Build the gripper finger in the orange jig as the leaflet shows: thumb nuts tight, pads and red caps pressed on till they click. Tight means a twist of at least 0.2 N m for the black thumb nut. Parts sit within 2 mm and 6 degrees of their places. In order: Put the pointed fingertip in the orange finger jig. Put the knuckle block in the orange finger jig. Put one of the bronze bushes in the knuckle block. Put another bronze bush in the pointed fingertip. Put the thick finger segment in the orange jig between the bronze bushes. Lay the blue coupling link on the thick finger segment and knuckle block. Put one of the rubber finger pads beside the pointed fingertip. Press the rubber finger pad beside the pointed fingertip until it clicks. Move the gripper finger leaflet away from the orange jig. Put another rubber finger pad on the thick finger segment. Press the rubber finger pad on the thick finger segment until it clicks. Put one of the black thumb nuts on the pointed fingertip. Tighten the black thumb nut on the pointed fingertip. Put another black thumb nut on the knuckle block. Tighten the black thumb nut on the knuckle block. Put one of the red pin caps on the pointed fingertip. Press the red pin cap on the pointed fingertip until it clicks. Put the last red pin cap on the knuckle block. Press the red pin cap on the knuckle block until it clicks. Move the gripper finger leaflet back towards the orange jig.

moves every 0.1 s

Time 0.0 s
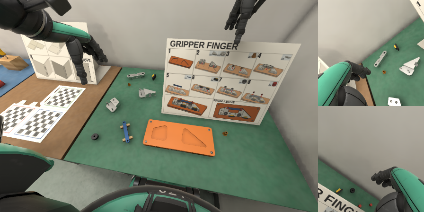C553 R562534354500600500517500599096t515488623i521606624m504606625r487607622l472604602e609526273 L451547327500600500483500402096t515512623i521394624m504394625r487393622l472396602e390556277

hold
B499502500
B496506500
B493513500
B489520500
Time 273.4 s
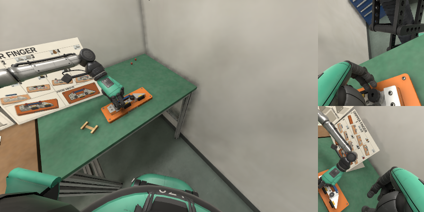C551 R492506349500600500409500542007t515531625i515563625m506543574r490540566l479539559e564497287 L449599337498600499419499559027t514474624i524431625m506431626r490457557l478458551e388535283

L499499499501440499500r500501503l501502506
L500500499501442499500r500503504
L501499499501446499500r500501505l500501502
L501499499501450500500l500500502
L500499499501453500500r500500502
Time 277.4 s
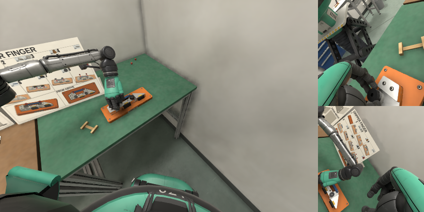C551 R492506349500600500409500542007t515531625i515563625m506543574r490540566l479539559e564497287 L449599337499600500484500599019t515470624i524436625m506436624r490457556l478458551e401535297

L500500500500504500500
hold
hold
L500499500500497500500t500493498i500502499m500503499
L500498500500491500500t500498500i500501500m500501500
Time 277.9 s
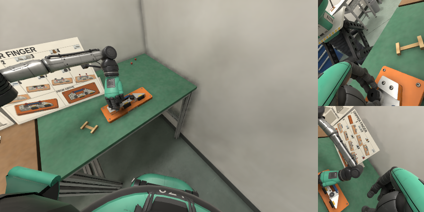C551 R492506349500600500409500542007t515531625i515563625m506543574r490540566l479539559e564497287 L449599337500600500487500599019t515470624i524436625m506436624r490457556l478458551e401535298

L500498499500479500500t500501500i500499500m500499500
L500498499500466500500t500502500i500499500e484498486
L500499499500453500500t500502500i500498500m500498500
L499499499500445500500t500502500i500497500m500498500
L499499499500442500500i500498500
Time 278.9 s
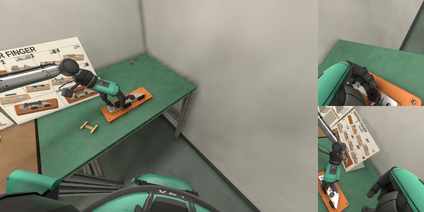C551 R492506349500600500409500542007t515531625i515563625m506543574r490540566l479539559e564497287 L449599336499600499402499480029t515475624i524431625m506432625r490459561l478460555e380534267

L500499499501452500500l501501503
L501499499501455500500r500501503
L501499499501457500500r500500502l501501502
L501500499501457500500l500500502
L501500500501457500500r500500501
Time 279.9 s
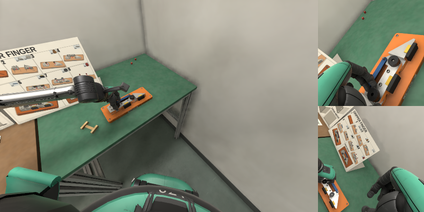C551 R492506349500600500409500542007t515531625i515563625m506543574r490540566l479539559e564497287 L449598336501600501527500404029t515475624i524431625m506431625r490460566l479461559e381534271

L500502499499471501500t500495500i500504500m500504500
L500501500500485501500
L499501499500497501500t500499500i500499500m500500501
L499501499499508501500t501493498i499502499m500503499r500500499l500499499
L499501499499522501500t502485495i499506498m500506497r500500497l501499498
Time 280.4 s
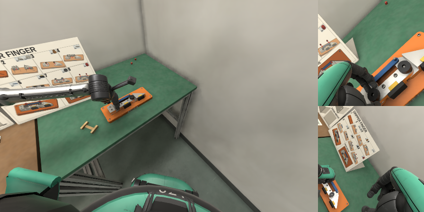C551 R492506349500600500409500542007t515531625i515563625m506543574r490540566l479539559e564497287 L449599336500600500548500412022t515471624i524434625m506434625r490460566l478461559e385535278

L500501500499536500500t502480494i499509498m499509497l501499497
L500500500500548500500t501482494i499509498m499508497r500500497
L499500499500554499500i499509498m500508497r500500497l500500498
L499500499500552499500r500500497l500500498
L500500500500548499500t500485495r500500497l500500498
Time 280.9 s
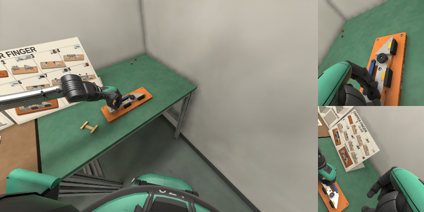C551 R492506349500600500409500542007t515531625i515563625m506543574r490540566l479539559e564497287 L449599336500600499473499404018t516468623i524434625m506435624r490460561l479460555e377533260

L500500500500545499500t500486496m500507498r500500497l500499498
L500500500500543499500t500487496i498508498m500506498l500499498
L500500500500542499500t500488496i499507498r500499497l500499498
L500500500500544500500i499506498l500499498
L500500500500547500500t500489497m500505498
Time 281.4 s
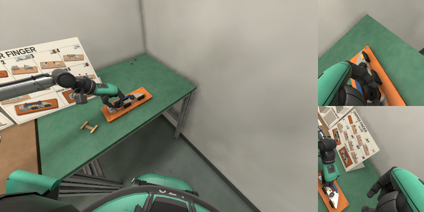C551 R492506349500600500409500542007t515531625i515563625m506543574r490540566l479539559e564497287 L448599336499600499414499449019t515469623i524435625m506435625r490459557l478459552e378533261

L500501500500550499500r500499499
L501501500500554499500t500488497e516500541
L501500500500558500500t500487496m500506498r500499499
L501500501500560501500t501486496i499506499r500499499
L501501500499560500500
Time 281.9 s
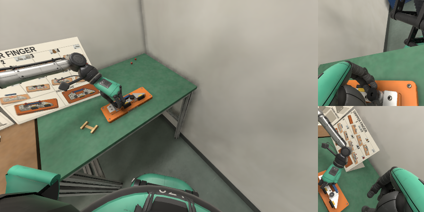C551 R492506349500600500409500542007t515531625i515563625m506543574r490540566l479539559e564497287 L449599337500600500408499540019t515469624i524435625m506435624r490458556l478458551e386534280

L501500500499559500500
L501500500499557501500t500487496
L501500500500551501500e529499530
L501500499500542501500t500489497m500504499
L500500499500528501500i499505499
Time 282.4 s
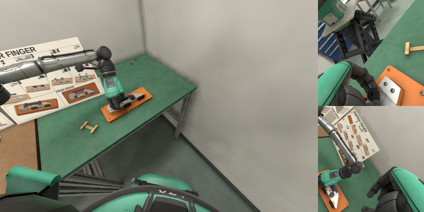C551 R492506349500600500409500542007t515531625i515563625m506543574r490540566l479539559e564497286 L449599337501600499469501595019t515469624i524435625m506436624r490458556l478458551e400535296

L500501499500515502500t500490497
Lm500503499
Lt499491498i499504499
Lm500502499
L499500500501500500500
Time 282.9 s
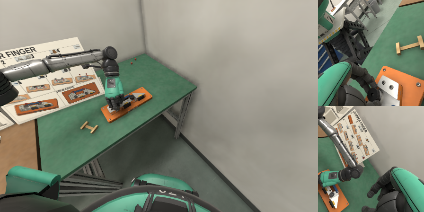C551 R492506349500600500409500542007t515531625i515563625m506543574r490540566l479539559e564497287 L449599337499600499488501599019t515470624i523435625m506436625r490457556l478458551e402535298

hold
Lt499492498i500503499
L500500499500498500500t500497499i500502499m500501499
L500499499500494500500t500501500i499500500m500501500
L500498499500483500500t500501500i500499500m500499500
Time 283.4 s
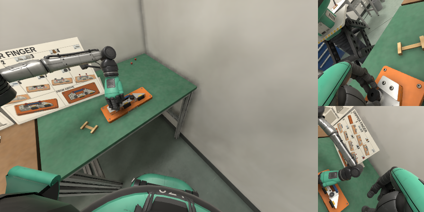C551 R492506349500600500409500542007t515531625i515563625m506543574r490540566l479539559e564497287 L449599337499600500482500598022t514471624i523434625m506435625r490457556l478458551e401535297

L500498499500470500500t501501500i500498500m500498500
L499498500500457500500t501502500i500497500m500497500e478498479
L499499499500447500500t501502500m500498500
L499499499501442500500i500499500
L499499499501441500500t500502500m500499500r500502503l500500502
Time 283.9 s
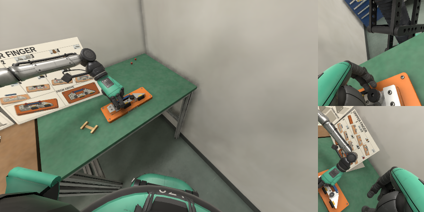C551 R492506349500600500409500542007t515531625i515563625m506543574r490540566l479539559e564497287 L449599336499600500416499554027t515474624i523432625m506432625r490458556l478458551e390535286

L499499499501441499500r500502506l500501503
L500499499501440499500i500499500r500501505
L500499499501443499500r500500503l501502505
L500499499501447499500r500500502l501501503
L500499500501451500500r500500502l500500503
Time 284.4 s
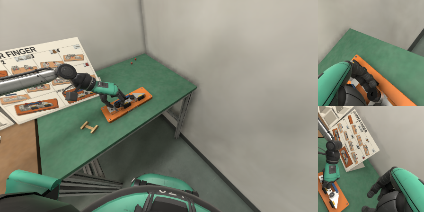C551 R492506349500600500409500542007t515531625i515563625m506543574r490540566l479539559e564497287 L448599336499600499408499460029t515475624i523431625m506431625r490459562l479460557e379534264

L501499500501454500500r500500502l500500502
L502499500501456500500r500500502l500501502
L501499499501457500500r500500502l500500501
L501499499501457500500r500500502l501500501
L501499500501456500500
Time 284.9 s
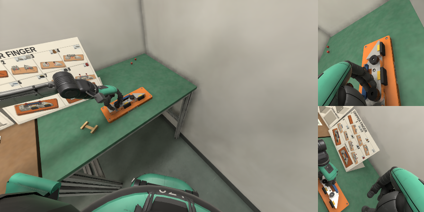C551 R492506349500600500409500542007t515531625i515563625m506543574r490540566l479539559e564497287 L449599336500600499461499408029t515475624i523431625m506431625r490459565l479461559e377533258

L501499501501451500500
L501500501501446501500e512504539
L501500501501448501500
L501498502501454502500t500499500
L501501500500467501500t500495500i500504500m500504500
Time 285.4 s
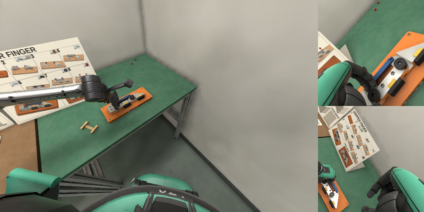C551 R492506349500600500409500542007t515531625i515563625m506543574r490540566l479539559e564497287 L449599336501600500542500409028t515475624i523431625m506431625r490459566l479461559e382535274

L500501500500481501500
L500501499500494501500m500504500
L500501499500504501500i500499500m500499500
L500501500499518501500t501490497i500503499m500503498r500500498l500500498
L500501500499532500500t502483494i499507498m500507497r500500497
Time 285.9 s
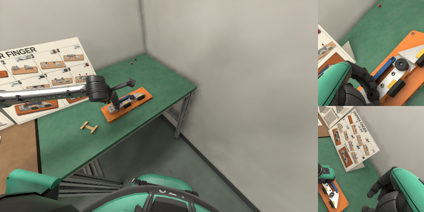C551 R492506349500600500409500542007t515531625i515563625m506543574r490540566l479539559e564497287 L449599336500600500538500407020t515470624i523434625m506435624r490459565l479461558e384535277

L499500500500545500500t502482494i499508498m500508497l500500497
L499499499500553500500t501482494i499509498m500509497r500500497
L499499499500554500500r500500497l501500498
L499499500500549499500l501499498
L500499500500545499500t499484495r500500497l501499498
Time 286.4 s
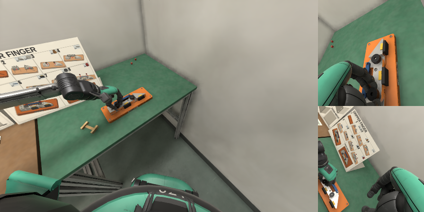C551 R492506349500600500409500542007t515531625i515563625m506543574r490540566l479539559e564497287 L449599336499600499455499411018t516468624i524435625m506435624r491460561l479460555e377533259

L500500500500544499500
L500500500500543499500t499486496i499507498m500507498r499499497l500500498
L499500500500543499500t500488496i499506498m500506498l499500498
L500499501500546499500
L500499501500549499500t500490497i499505498m500506498r500499498l500499498
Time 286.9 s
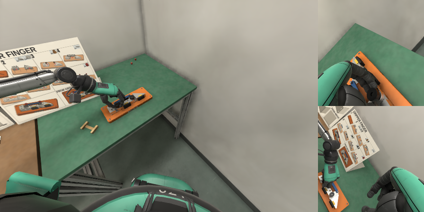C551 R492506349500600500409500542007t515531625i515563625m506543574r490540566l479539559e564497287 L448599336499600499406499467019t515469624i524435625m506435624r490459557l478460552e378533263

L500500500500553499500e514501538
L500500500500557500500t500488497i499506499r500499499l500499499
L501499501500559500500t500487496i499506499m500507498r500499499
L501500500499560500500t500486496
L501500500499560500500t500487496e532501544
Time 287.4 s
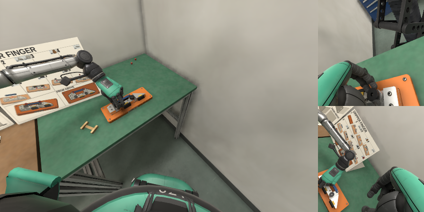C551 R492506349500600500409500542007t515531625i515563625m506543574r490540566l479539559e564497287 L449599337500600500421500561019t515469624i523435625m506436625r490457556l478458551e388535283

L501500500500559501500t500488496m500506498
L501499500500553501500t499489497i500505499m500505498
L501500500500545501500t499490497
L500500500500531501500i499504499m500504499
L500500500500518501500t499491498e510496509
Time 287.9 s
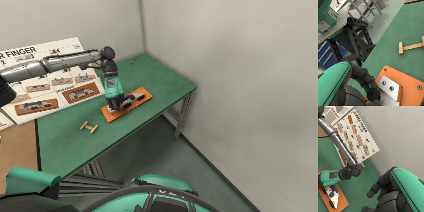C551 R492506349500600500409500542007t515531625i515563625m506543574r490540566l479539559e564497287 L449599337500600499484501599019t515470624i524435625m506435625r490457556l478458551e401535297

L500500500501508501500i499503499
hold
Lt499492498m500503499
hold
Lt499493498
hold
hold
L500500499
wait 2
L500499499500497500500t500495499i500502499m500502499
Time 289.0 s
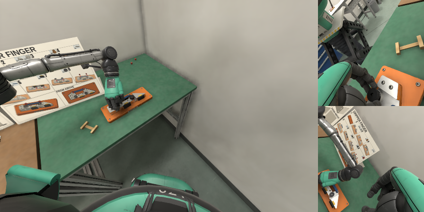C551 R492506349500600500409500542007t515531625i515563625m506543574r490540566l479539559e564497287 L449599337499600500488500599020t515470624i523435625m506435625r490457556l478458551e402534298

L499498499500491500500t500499500i500501500m500501500
L499498500500478500500t500501500i500499500m500499500
L500498500500466500500t500501500i500498500m500498500
L500498499500454500500t501502500i500497500m500498500
L499499499500446500500i500497500m500498500e470498467
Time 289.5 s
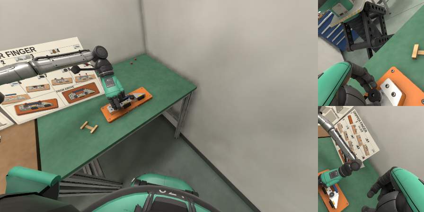C551 R492506349500600500409500542007t515531625i515563625m506543574r490540566l479539559e564497287 L449599337499600500447500585024t515473624i524433625m506433625r490457556l478458551e395535292

L498499499500441499500t501502500i500499500
L499499499501440499500t500502500r500501502l500501501
L500499499501441500500m500499500r500501504l501501504
L500499499501442500500i500499500r500502507l501503504
L500500499501445499500l501501505
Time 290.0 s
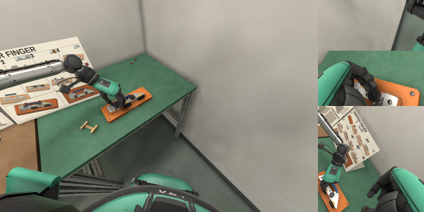C551 R492506349500600500409500542007t515531625i515563625m506543574r490540566l479539559e564497287 L448598336498600499400498499028t515475624i524432625m506431625r490459560l478460554e381534271

L500500499501448499500l500500503
L501500499501452500500r500500502l500500503
L501499499501455500500r500500502
L501499499501457500500r500500502l500500502
L501499499501457500500r500500502
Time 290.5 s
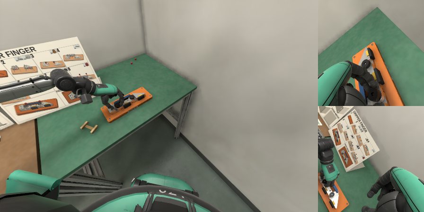C551 R492506349500600500409500542007t515531625i515563625m506543574r490540566l479539559e564497287 L448598336500600499433499426029t515475624i524431625m506431625r490460564l478461558e377533258

L501500499501457500500l501500501
L501500500501455501500
L501499501501450501500
L501499501501446501500e514503542
L501500501501448501500
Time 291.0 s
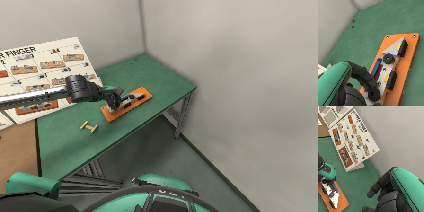C551 R492506349500600500409500542007t515531625i515563625m506543574r490540566l479539559e564497287 L449599336501600499510499400029t515475624i524431625m506431625r490460566l479461559e379534266

L500500501501457501500t500497500i500502500m500503500
L500502499500471501500t500495500i500504500m500505500
L500501500500485501500t500496500
L500501500499497501500t499500500i500501500m499500500
L500501499499508501500t500494499i500501500m500502499
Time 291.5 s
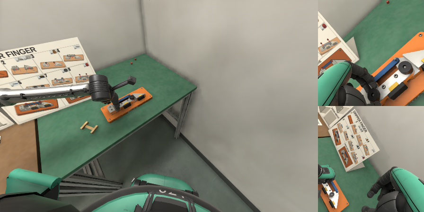C551 R492506349500600500409500542007t515531625i515563625m506543574r490540566l479539559e564497287 L449599336501600501551500414022t515472625i524434625m506435625r490460566l479461559e385535279

L500501499499522501500t501489497i499503499m500505498r500500497l500500497
L500500499500536500500t501488497i499504499
L499500499500548500500i499505499m500505498r500500497
L499500499500554500500t500489497i499506499m500506498r500500497l501499498
L499500499500552500500t500489496i499506498l501499498
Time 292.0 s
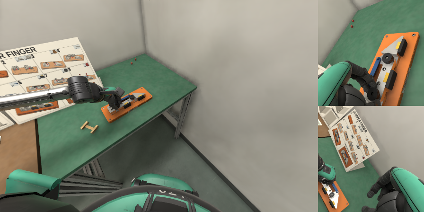C551 R492506349500600500409500542007t515531625i515563625m506543574r490540566l479539559e564497287 L449599336499600499490499401019t516469624i523434625m506435625r490460562l479460556e378534263

L499500499500548499500r500500497l501499498
L500500499500545499500t499490497r500500497l500500498
L500500500500543499500l500500498
L500500500499542499500t500487496i500508498m500508497r500499497l500500498
L499500500499544499500l500499498
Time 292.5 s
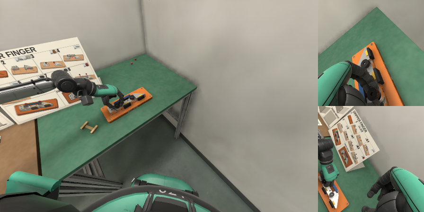C551 R492506349500600500409500542007t515531625i515563625m506543574r490540566l479539559e564497287 L448599336499600499423499436019t515469624i523434625m506435625r491460558l479460553e377533259

L500500500500547499500
L500500499500550499500i499507498r499499499
L500500499500554500500e516501541
L500500499500558500500
L500500500500560500500t501488497i499505499m500507498r500498499l500499499
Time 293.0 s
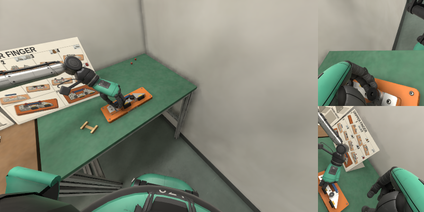C551 R492506349500600500409500542007t515531625i515563625m506543574r490540566l479539559e564497287 L448599336499600500402499520018t515469624i524435624m506435625r490458556l479459551e383534275

L501500500499560500500
L501500500499559501500e533501544
L500500499500557501500
L500500499500551501500t501489497i499503499m500505498
L500500499500541501500t501490497m500504498e522498521
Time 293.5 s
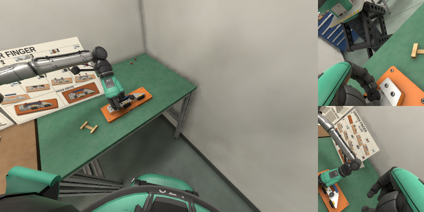C551 R492506349500600500409500542007t515531625i515563625m506543574r490540566l479539559e564497286 L449599337500600500463500593019t515470624i524435625m506436625r490457556l478458551e398535294

L500499499500527501500t501491497
L499499499500515501500t500490497
Lt500489497
Lt500487496i500504499m500505498
Lt500486496i500505499
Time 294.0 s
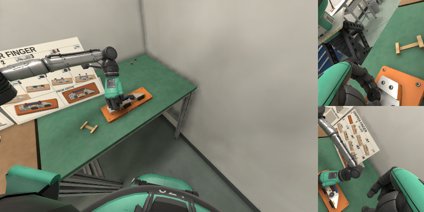C551 R492506349500600500409500542007t515531625i515563625m506543574r490540566l479539559e564497287 L449599337499600499488501599019t515470624i523435624m506436624r490457556l478458551e402534298

Lt500485496m500506498
Lt501486496
L499499499501497500500t500494498i499502499m500503499
L499498499501494500500t500501500i500499500m500499500
L499498499500483500500
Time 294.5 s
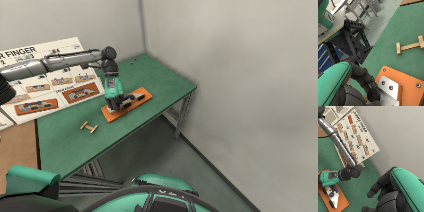C551 R492506349500600500409500542007t515531625i515563625m506543574r490540566l479539559e564497286 L449599337499600500486500599020t514471624i524436624m506436625r490457556l478458551e401534297

L499498499500469500500t501501500i500498500m500498500
L499498499500456500500t501501500i500497500m500498500
L499499499501447500500i500499500e470497468
L499499500501442500500
L499499500501440500500t500501500m500499500r500501501l500501501
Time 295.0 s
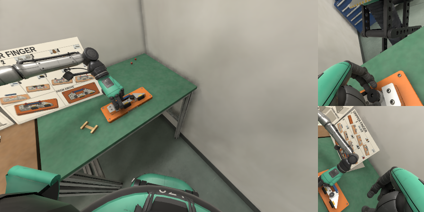C551 R492506349500600500409500542007t515531625i515563625m506543574r490540566l479539559e564497287 L449599336499600500429499570025t515473624i524433625m506433625r490457556l478458551e390534286

L499499499500440500500t500502500r500501502
L500499499501440499500i500499500l500501501
L500499500501442499500t500501500r500501502l500500501
L500500499501446499500l501500501
L500500499501450500500r500500501l501500501
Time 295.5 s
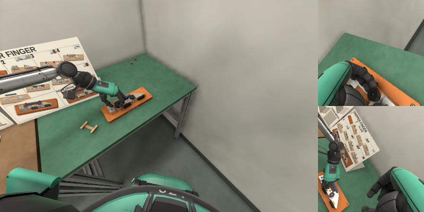C551 R492506349500600500409500542007t515531625i515563625m506543574r490540566l479539559e564497287 L448599336499600498405498468027t515474624i524432625m506432625r490458558l478459552e379533265

L501499499501454500500i500501500
L501499500502456500500l500500501
L501499500501457500500
L502499500501457500500
L502499500501456500500
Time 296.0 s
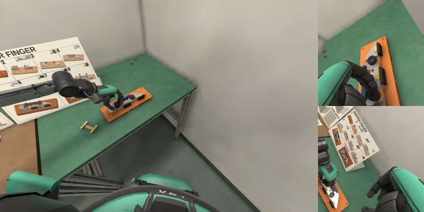C551 R492506349500600500409500542007t515531625i515563625m506543574r490540566l479539559e564497287 L449599336500600498454498411027t515475624i524432625m506432625r490458559l478459553e377533258

L501499500501451500500
L501499500501446500500e512504537
L501499500501447500500
L501498501501454501500i499498500m500501500r500502507l501502506
L501500500500467501500t500496500m500504500e517501535
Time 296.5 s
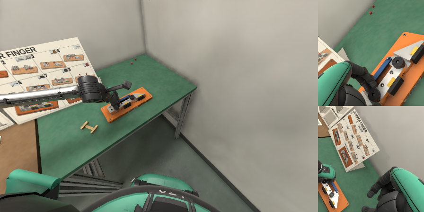C551 R492506349500600500409500542007t515531625i515563625m506543574r490540566l479539559e564497287 L449599336501600501530500405027t515475624i524433625m506432625r490458559l478459554e382535274

L501501500499481501500i500498501
L500501500499492501500t501500500m500499500
L500501499t501498499i500502500m500500499r500500499l500500499
L499501498500502501500i500502499r500500497l500500497
L500500499500507500500t500496499i500503499m500503499
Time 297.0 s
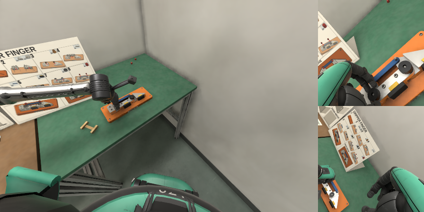C551 R492506349500600500409500542007t515531625i515563625m506543574r490540566l479539559e564497287 L449599336500600500551500414023t516471623i524432625m506433624r490460564l479461558e385535279

L500500500500518500500t500498500i500501500m500502500r500500497l500500497
L500500500499531500500r500499498l500499498
L499500499499544500500
L499500499500553499500i500501500r500499499
L499500499500554499500t499498500m500502500
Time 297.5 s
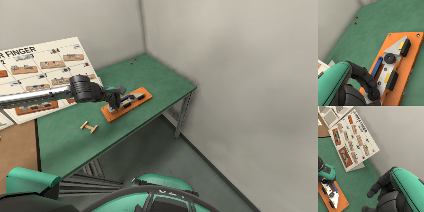C551 R492506349500600500409500542007t515531625i515563625m506543574r490540566l479539559e564497287 L449599336500600499496499400022t516470624i524432625m506434625r490459561l478460555e379534264

L500500499500549499500t499497500i500502500r499499499l500500499
L500500500500545499500t500496499i500503499m500503499r499499498
L500501500500543499500t500496499r500499498l500499498
L500501500500543499500t500495498i499503499m500503499r500499497
L500500499500544499500l501499498
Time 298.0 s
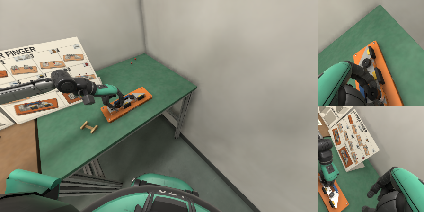C551 R492506349500600500409500542007t515531625i515563625m506543574r490540566l479539559e564497287 L448599336499600499426499433020t515469624i524433625m506435625r490458558l478459553e377533258

L500500499500546499500r500499498l500499498
L501500500500549499500r500499498
L501500500500553500500e514500538
L501500499499557500500
L501499500499559500500t500495499
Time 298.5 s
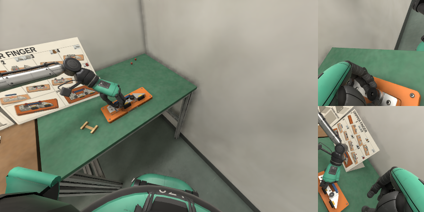C551 R492506349500600500409500542007t515531625i515563625m506543574r490540566l479539559e564497287 L448600336499600500401499514020t516469623i523433625m506435625r490457556l478458551e383534274

L501500499499560500500e529502547
L500499499500559500500
L500499500500558500500
L501499501500553501500e529499531
L502499501500546501500t495495499
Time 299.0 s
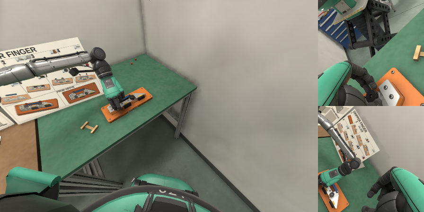C551 R492506349500600500409500542007t515531625i515563625m506543574r490540566l479539559e564497287 L448599336500600499458501591019t520469623i523435624m506435625r490457556l478458551e397535294

L502500501500532501500t494496499
L501500500500518501500t493496499m500504499
L501500500501508501500
hold
hold
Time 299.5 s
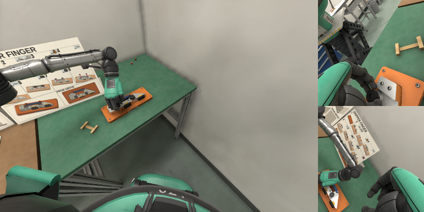C551 R492506349500600500409500542007t515531625i515563625m506543574r490540566l479539559e564497287 L449599337499600499488501599019t518469624i523436624m506435625r490457556l478458551e402535298

L501499500501497500500t495496499m501503499
L501498500501492500500t498498500m500501500
L500498500501481500500t500501500m500499500
L500498500500471500500i500498500e485498486
L499498500500460500500t500502499i500497500m500498499
